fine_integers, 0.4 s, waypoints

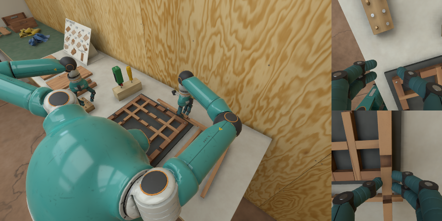R 491 3 92, -3 -2 -100, 100 1 -3, 12, tips 0 -15 145, 12 14 146, -12 14 147. L 193 466 142, 0 -1 -100, 93 -37 0, 33, tips 0 26 145, 12 -25 146, -12 -25 147. Base. Camera -32 -346 794, 50 46 -73, 65 -76 -3
49142,325,9230,-22088,-22228,641,1173,0,-1478,14457,1152,1436,14616,-1151,1375,14677,19294,46609,14174,25925,17680,-76,3344,0,2574,14546,1151,-2476,14625,-1152,-2485,14670,0,0,0

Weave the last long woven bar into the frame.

36217,10223,8870,-21917,-22275,660,0,0,1003,13147,1152,-503,13764,-1152,-797,13734,19285,46621,14145,25927,17682,-79,3379,0,2590,14547,1152,-2481,14598,-1152,-2466,14593,4,1,1
